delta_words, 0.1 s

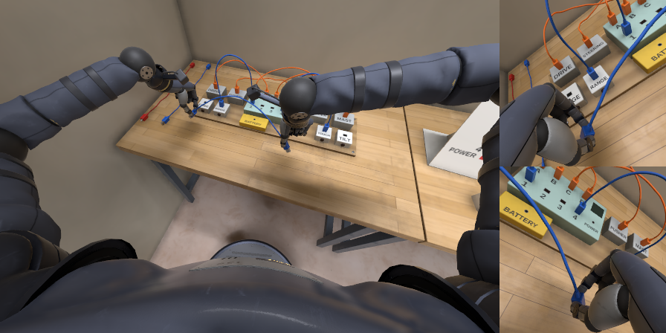R 110 427 346, -8 98 -16, 44 17 88, 3, tips 15 34 124, 16 60 125, 7 45 63, -10 42 56, -22 42 51. L -203 435 491, 6 99 -12, -35 -9 -93, 4, tips 15 -33 124, 16 -59 125, 6 -45 63, -10 -43 56, -22 -42 51. Base. Camera 1296, 0 86 51, 100 0 0

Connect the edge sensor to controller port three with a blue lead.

R left 13 up 5 away 17 tipaway 2 tipleft 8 close 3t502515495i502486495m500500500r500500500l501499500 L left 8 up 4 away 5 tipnear 5 ccw 2 tipright 8 close 4t502484495i502515494m500500500r500500500l500500500 B500500500
